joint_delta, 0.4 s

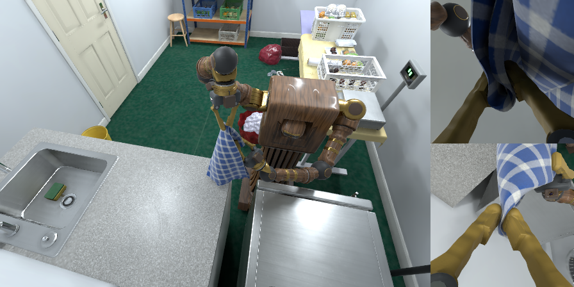R joints 153 42 70 73 -57 -109 -1, 431 -304 1303, 26 7 -96, -53 84 -8, 5. L joints 56 -13 120 74 -5 -39 -98, 377 -265 1159, -23 -71 66, 89 -43 -15, 3. Torso joints 332. Camera 876 -213 1796, -58 -17 -79, -23 97 -4

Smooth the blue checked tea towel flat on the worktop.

R555569466579495532681495 L557568448644483667552497
